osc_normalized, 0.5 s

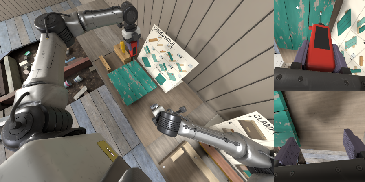R 337 -5 192, 25 19 -95, -24 -94 -25, 94. L 560 384 273, -4 -13 -99, 96 -27 0, 42. Base. Head 41 68. Camera 203 38 711, 28 25 -93, 66 -75 0

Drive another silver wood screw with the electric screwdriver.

[0.000, 0.000, 0.000, 0.000, 0.000, 0.000, -0.99, 0.020, 0.016, 0.000, 0.000, 0.000, 0.000, 0.34, 0.000, 0.000, 0.000, 0.000, 0.000]
